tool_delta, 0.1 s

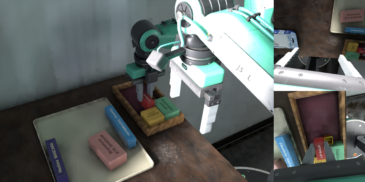R 27 556 714, 0 100 1, 87 0 49, 25. L 109 379 445, 0 100 0, -39 0 92, 110. Camera 620, 0 60 80, 100 0 0

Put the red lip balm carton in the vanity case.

R500500506500500500475 L500500500500500500500
